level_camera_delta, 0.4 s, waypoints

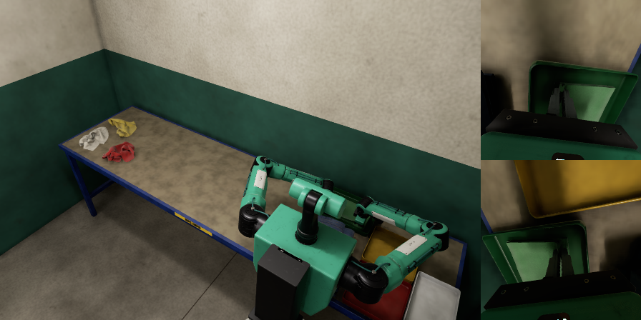R 667 1433 1210, 16 96 23, -55 28 -79, 5. L 495 1435 1338, 15 96 23, 55 -28 79, 6. Base. Camera 1470, 0 63 78, 100 0 0

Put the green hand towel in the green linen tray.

R500500499498500501515 L499500500499500501507 B500500500
